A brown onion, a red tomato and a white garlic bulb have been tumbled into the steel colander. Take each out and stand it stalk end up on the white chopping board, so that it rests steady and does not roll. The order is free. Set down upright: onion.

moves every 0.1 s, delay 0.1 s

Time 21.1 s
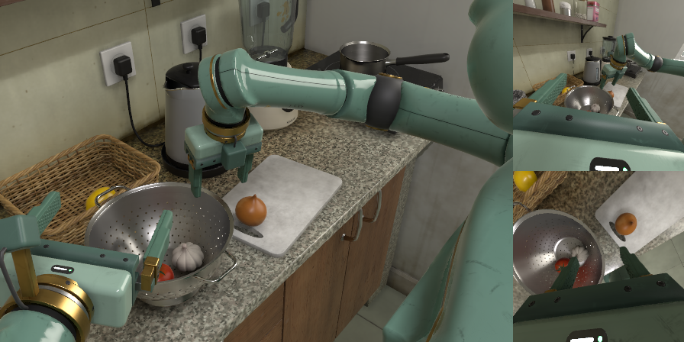C537 R482629417488597520589502545075e551600435 L459586353509507599599513490110e469623240

R485502483499513499500
R482502480499515500500
R480503479499516500500
R479504477499517500500
R479504476499517500500
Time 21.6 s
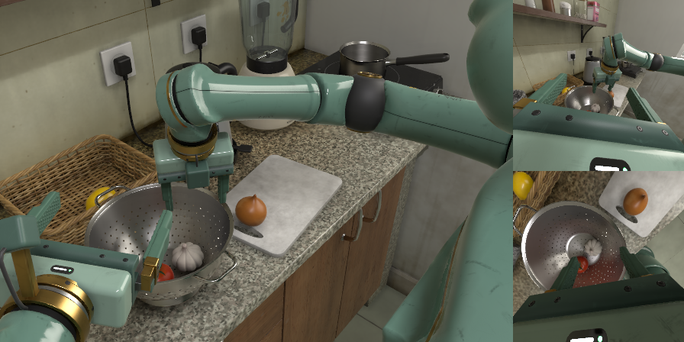C537 R472631408494598520598502519075e541595426 L458586353509507599599513491110e469623240

R478505475499517500500
R476509475499516500500
R476513475499515500500
R481517480499513501500
R487519486499510501500
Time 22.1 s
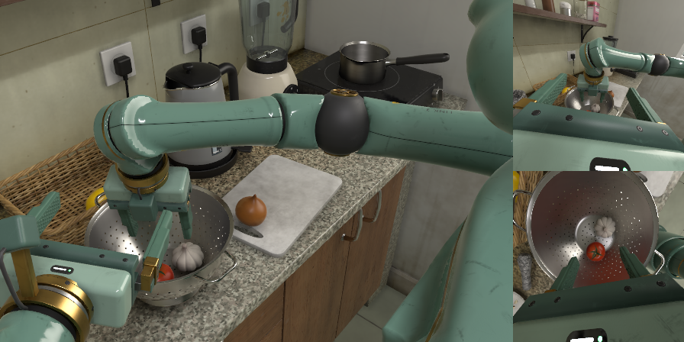C537 R460636395502598519599500489075e528592405 L458587353509507599599513491110e469623240

R493518493499506501500
R498513498500503501500
R500507500
L501499500
hold
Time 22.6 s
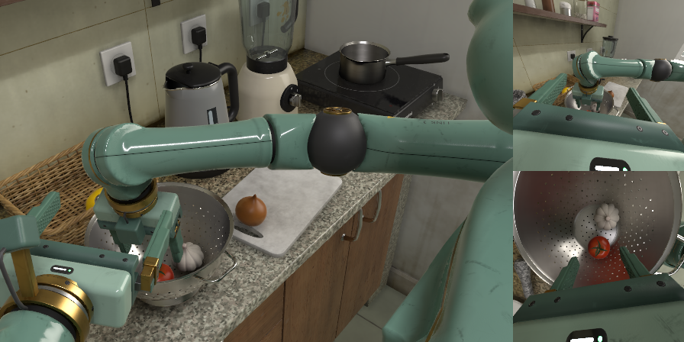C537 R457643392503598518598501480075e526594397 L458586353509507599599513490110e469623240

hold
R500506499499500500500
R500513499
R500521499498501500500
R500527500
R501527501
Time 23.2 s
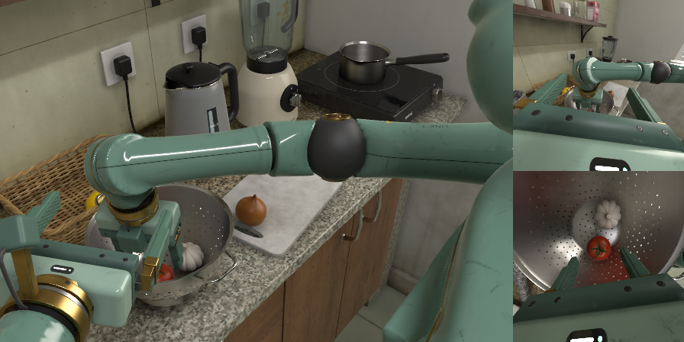C537 R457649392503599517598500480075e526597396 L458586353509507599599513490110e468623240

R501523501
R500517501
R500512501
hold
R501501500
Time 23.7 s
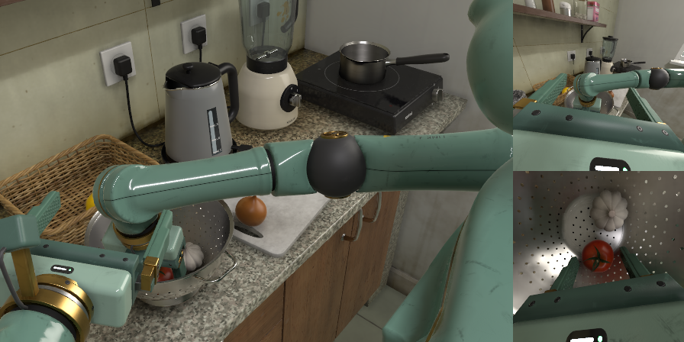C537 R457660392503599516598500480075e527603395 L458586353509507599599513490110e468623240

hold
R501501500499500500496
hold
R500499500500500500496
hold
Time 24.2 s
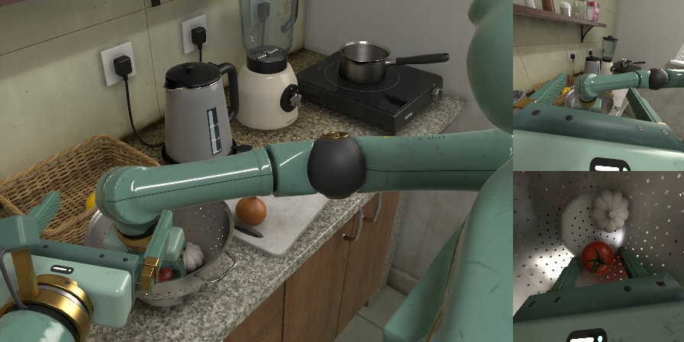C537 R457661393503599515598500480071e527603396 L458586353509507599599513490110e469623240

R500499499500500500496
R501500500
R501500500500500500496
hold
R500499500500500500496
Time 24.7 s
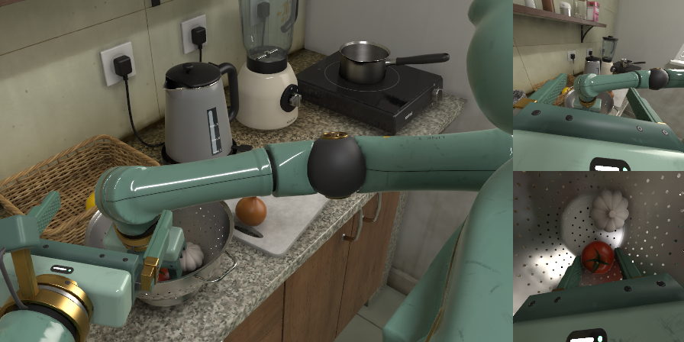C537 R457661392503599516598500480059e527603395 L458586353509507599599513490110e469623240

hold
R501499500500500500496
hold
R500499500
R500492499500500500496
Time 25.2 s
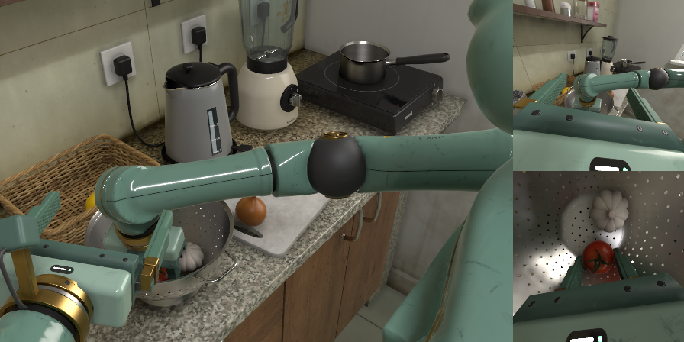C537 R457661393503599516598500480052e527603395 L458586353509507599599513490110e469623240

R501484499
R503474501500499500496
R505465504500498500500
R511460511500497500500
R517459519500496500496
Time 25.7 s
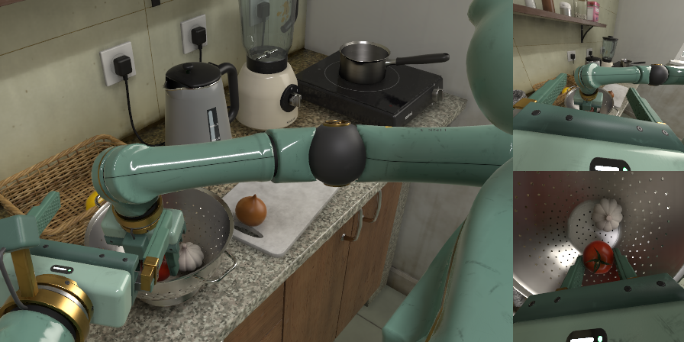C537 R458650393502599516598501481050e527599399 L458586353509507599599513490110e469623240

R524463528500496500500
R528469534500495499500
R530475538500494499500
R531480540500494499500
R532485542500493499500
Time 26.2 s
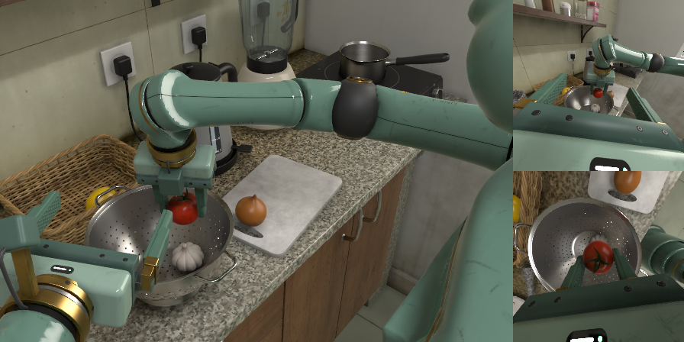C537 R470632408500599516599502490050e537593421 L458586353509507599599513490110e469623240

R533491542500493499500
R533500542499493499500
R533508542499493499500
R532515541500494499500e535522522
R531521539500494499500
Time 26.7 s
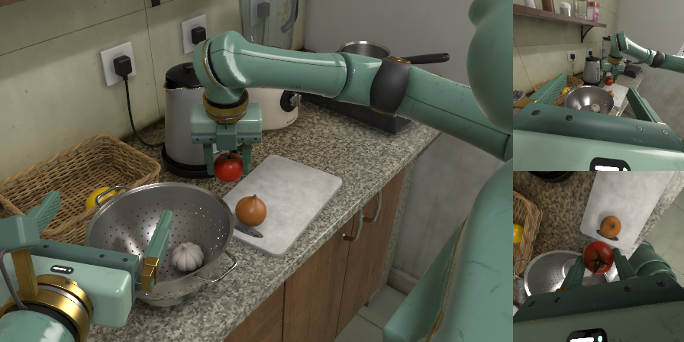C537 R488629430498599515600502503050e556595440 L458586353509507599599513490110e469623240

R530525537500494499500
R528528535500494500500
R525532532500495500500
R522536527501496500500
R515536518
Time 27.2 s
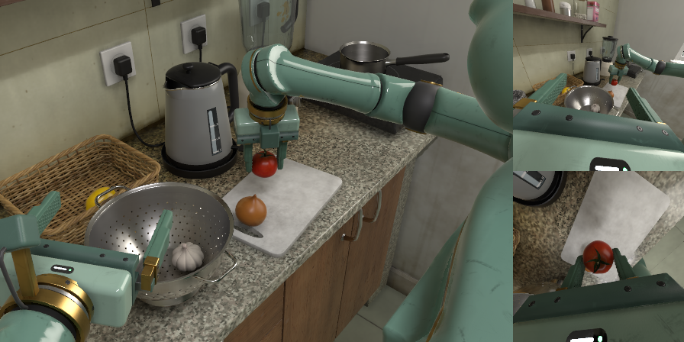C537 R503644450497599515599501514050e574610446 L459586353509507599599513490110e469623240

R508532509500499500500
R504524504500499500500
R501515501e503514495
R501507500
hold
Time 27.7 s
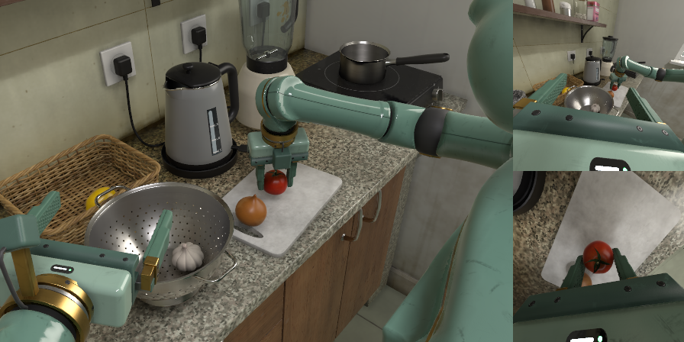C537 R508659456497599515599501517050e580621444 L459586353509507599599513490110e469623240

hold
R500500499
hold
R500504500503500501500
R500507500506500501500
R500507500507500501500
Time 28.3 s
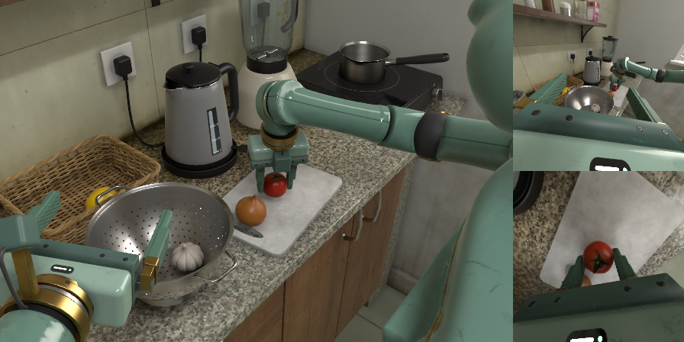C537 R508660456496598517599501517050e580622443 L458586353509507599599513490110e468623240

R499505499506500502500
R500504499
R501503500501500500523
R501502500
hold
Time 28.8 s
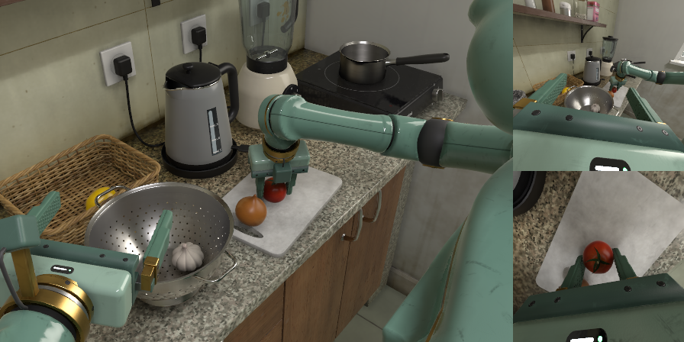C537 R508663456495597525599501517054e581625442 L459586353509507599599513490110e468623240

R500500500
R500498500
R500492499
R500485497
R499476494
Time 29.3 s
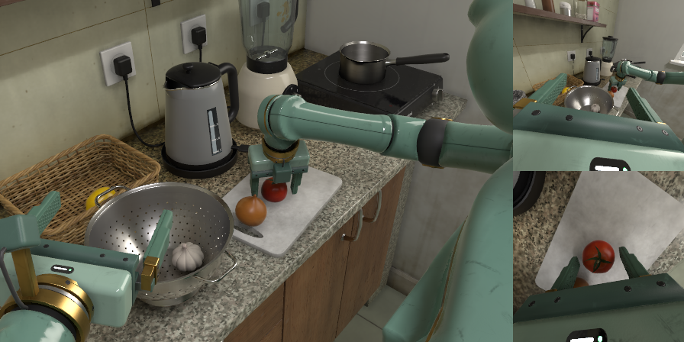C537 R508662455495597525599501517073e581624443 L459586353509507599599513490110e468623240

R497468491500498500500
R493466487500492499500
R490468483500486499500
R488473482500482499500
R487477482500481499500
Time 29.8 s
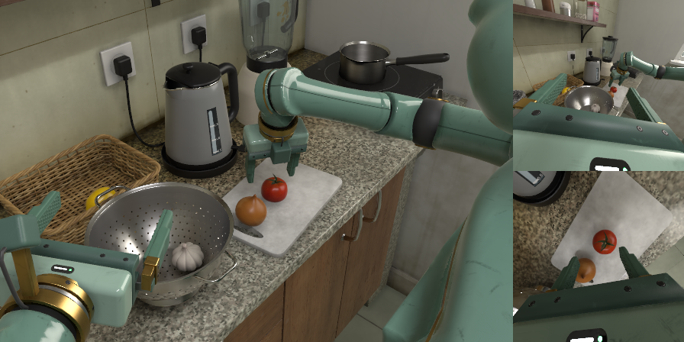C537 R505647450493597525596500528073e577615445 L459586353509507599599513490110e468623240

R486481482500482499500e485495496
R487484482499482499500
R487486483499482500500e488493497
R487488484500482500500e490490498
R487489484500482499500
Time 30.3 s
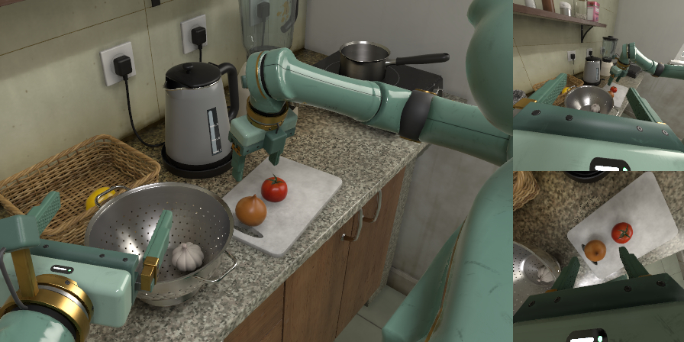C537 R497637440486597520581499559073e570611444 L458586353509507599599513490110e468623240

R487490483499482499500
R487491483499482500500
R488492483500482500500
R488493483500482499500
R487494483500482499500e488495494
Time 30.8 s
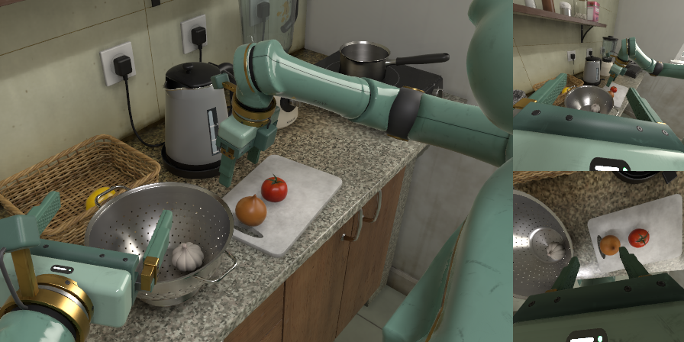C537 R490632431482597514556498583073e563609441 L458586353509507599599513490110e469623240

R486496483500482500500e488496494
R487497482500482500500e487501491
R487498482499482500500
R486499481499482500500
R486501481500482500500
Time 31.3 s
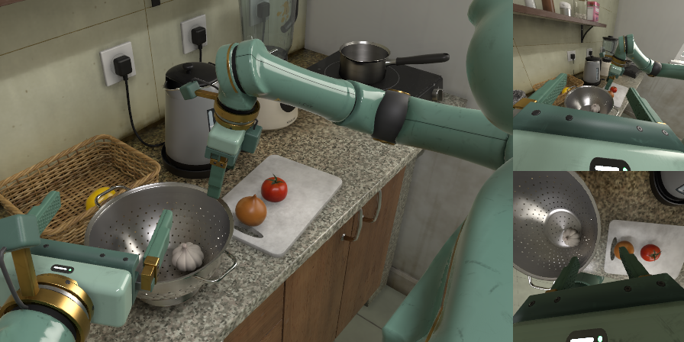C537 R482630422479598507524498597073e556608436 L459586353509507599599513490110e468623240

R486503481500482499500
R485504481500483499500
R485506480500483500500
R485511481500482500500
R486515483500483500500
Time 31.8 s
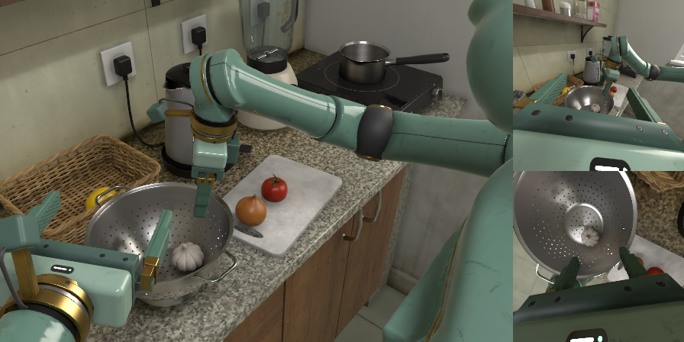C537 R474632411480598500491498600073e547611428 L458586353509507599599513491110e468623240

R489518487500486500500e492517480
R493520491500488500500e496518483
R496517495500491500500
R499512498500495500500
R500506499500498501500
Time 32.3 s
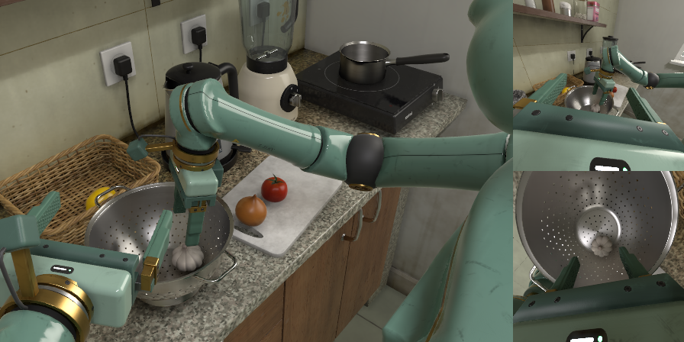C537 R469642405482598495465499594073e543619418 L458586353509507599599513490110e468623240

R500502500
R501500500500500500500
hold
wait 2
R500499500
R500503501
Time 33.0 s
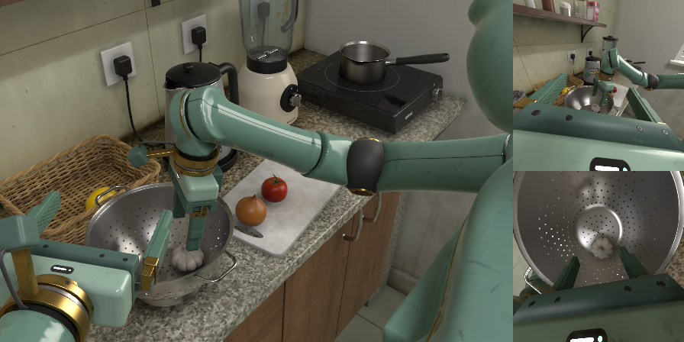C537 R469644405482598494464499593073e543620418 L458586353509507599599513490110e468623240

R500509502
R500516503499501500500
R499524503498501499500
R498527502
R498525500
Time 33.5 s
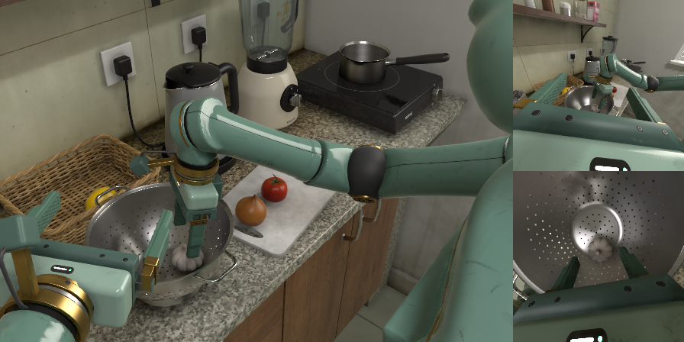C537 R468651406482598493464500593073e544624416 L459586353509507599599513490110e468623240

R499520499
R499515499
R500509499
hold
hold
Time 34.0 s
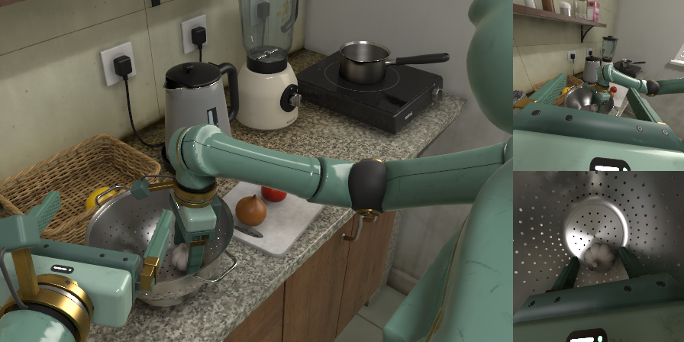C537 R467661406483598493464501593073e546628414 L458586353509507599599513490110e468623240

hold
R500500500500500500496
hold
R500499500500500500496
hold
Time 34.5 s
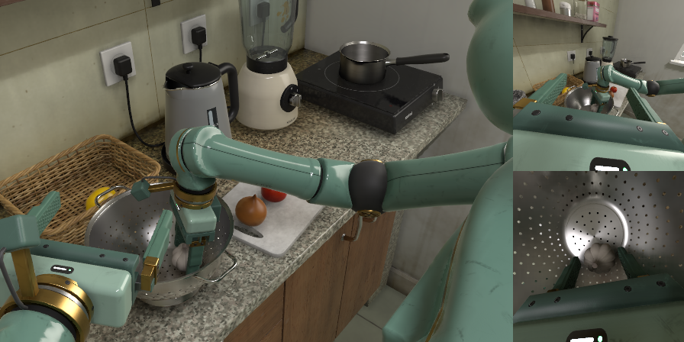C537 R467661406483598493464501593064e546628414 L458586353509507599599513490110e468623240

R501499500500500500496
hold
R500500500500501500496
hold
R500499499500500501496
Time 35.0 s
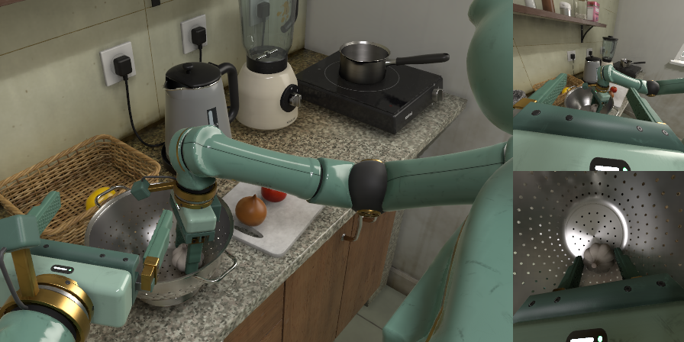C537 R467661406483598493465501594057e546628414 L459586353509507599599513490110e469623240

hold
hold
hold
R501496500500500500496
R502489501
R503479502500501500500
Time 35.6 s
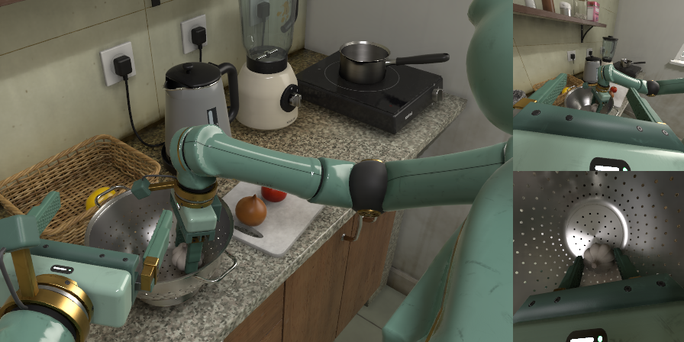C537 R467660406482598493465500594055e546628414 L458586353509507599599513490110e468623240

R504469503500504499500
R507461506500509499500e496482511
R510455510500514500500
R513456515500517500500
R516462519500518499500e510465532
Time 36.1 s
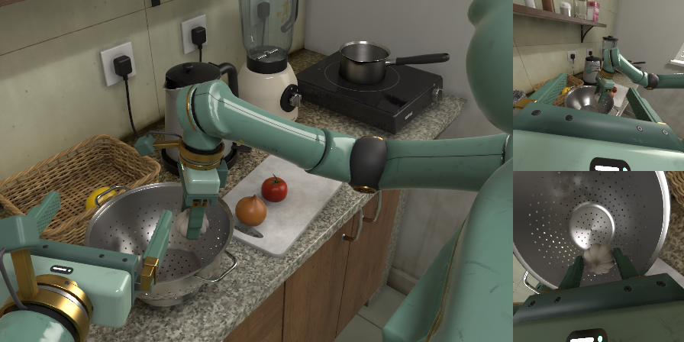C537 R471641410480598496480500598055e545621420 L458586353509507599599513490110e468623240

R519471523500519499500
R521479526499519499500
R522485528499519499500
R522491529500519499500
R521495529500519499500
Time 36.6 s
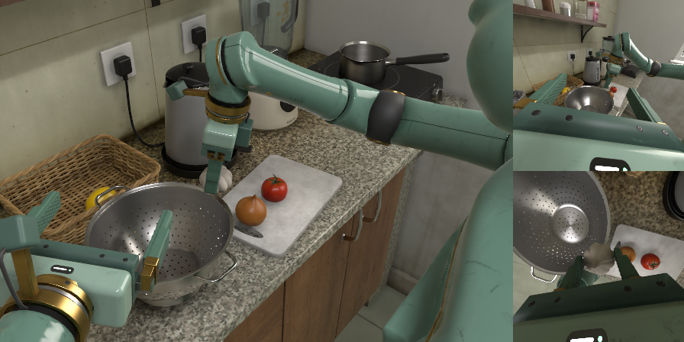C537 R481628423481598502516501599055e553607435 L458586353509507599599513490110e469623240

R521499528500518499500
R521501527500518500500
R521504527500519500500
R520506527500519500500e520502510
R520508527500518499500e520504508
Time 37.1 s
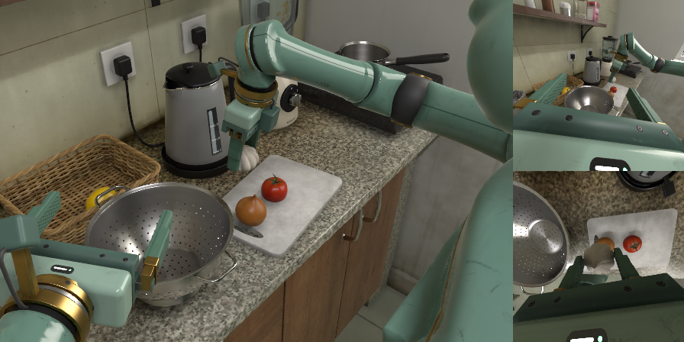C537 R493629438483598509549501587055e566604444 L459586353509507599599513490110e469623240

R520510527500518499500
R520512526500518500500
R520513526501518500500
R521515527500519500500
R522518528500519500500
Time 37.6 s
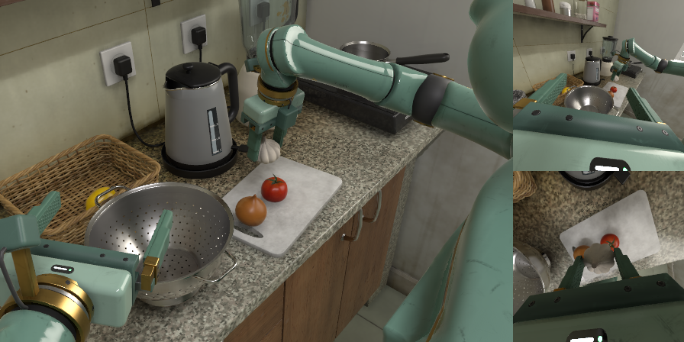C537 R504635453487598514576501565055e577606448 L459586353509507599599513490110e469623240

R522520529500518500500
R523524530500518499500
R523529530501518499500
R520531525501514500500
R514532518500509501500
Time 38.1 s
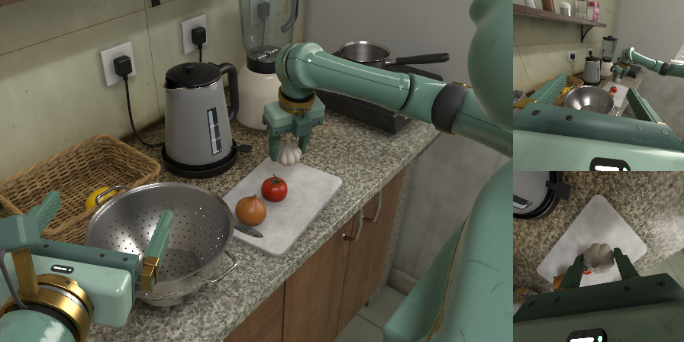C537 R516649469493598517593500536055e588611450 L459586353509507599599513490110e469623240

R508527510500505500500
R503519504
R501511500
hold
hold
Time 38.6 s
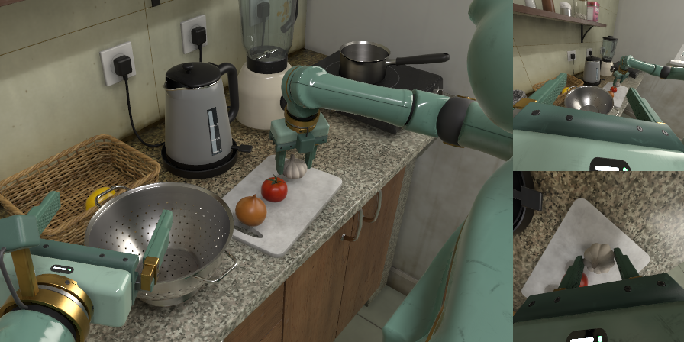C537 R519660472494598518595500530055e592617448 L458586353509507599599513490110e469623240

R500499500
hold
R500501500
R500505499e500507498
R499508499
R499507500
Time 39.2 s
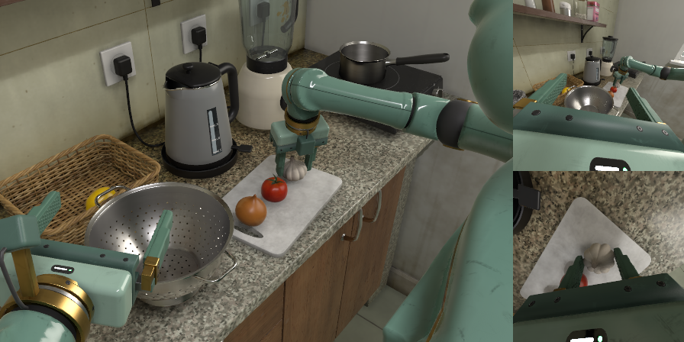C537 R519662472494598517595500530055e592618448 L459586353509507599599513490110e469623240

R500504500
R501503499
R501503499500500501517
R501503500500500500500
hold
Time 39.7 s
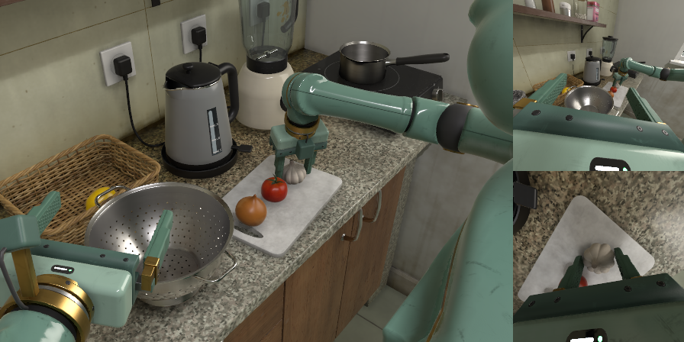C537 R519664472493598518595501530071e592620447 L459586353509507599599513490110e468623240

hold
R500495499
R501489498
R501482498
R502473498
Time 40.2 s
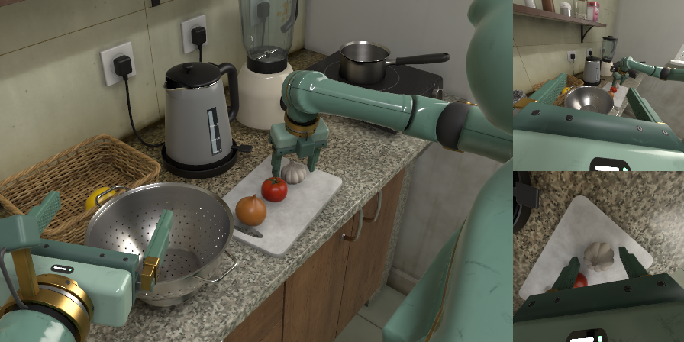C537 R519661472494598518595500530072e592619447 L459586353509507599599513490110e468623240

R504465495500500500538
R506460491
R511460485
R518466478
R524473473
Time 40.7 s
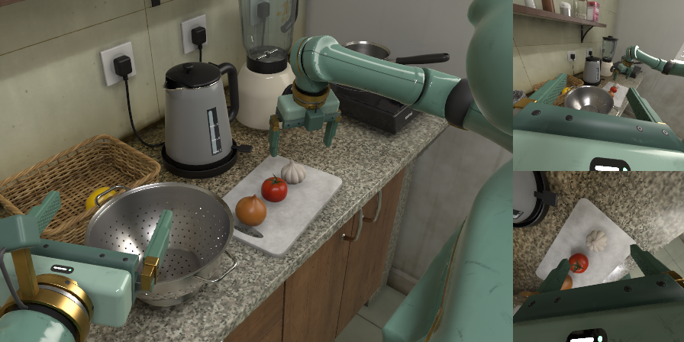C537 R522642467493598518595501530110e594609451 L458586353509507599599513490110e468623240

R528479469
R527484469
R524489473
R518492479
R513495486499500499500
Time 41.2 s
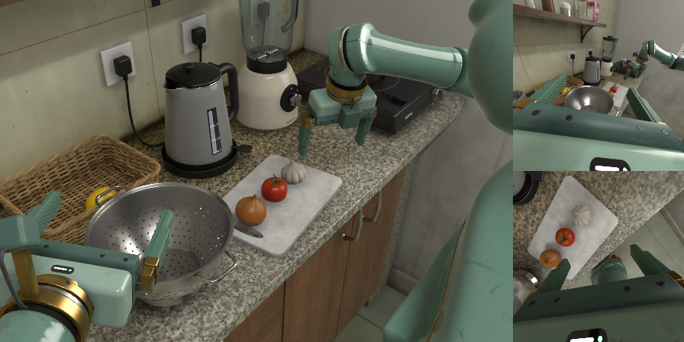C537 R535633452493598519595501530110e606600453 L459586353509507599599513490110e468623240

R507498492
R503500496
hold
hold
hold
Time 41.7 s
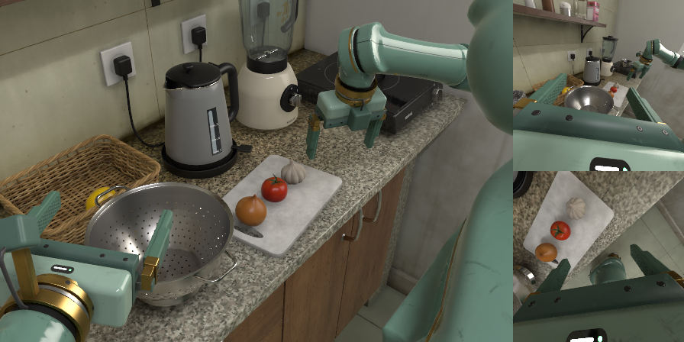C537 R538632449494598518595501530110e609598453 L459586353509507599599513490110e468623240

R500499500
hold
hold
hold
hold
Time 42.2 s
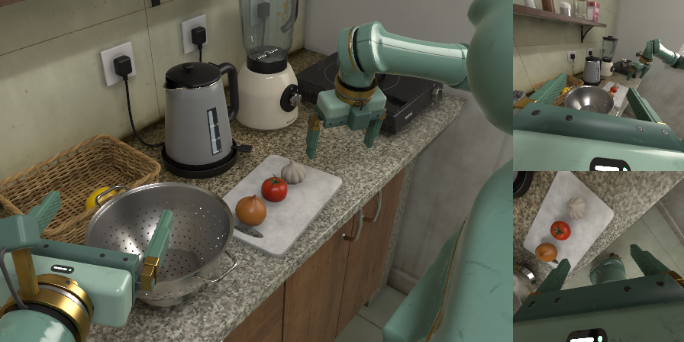C537 R538632449494598518595501530110e609598453 L459586353509507599599513490110e468623240

done
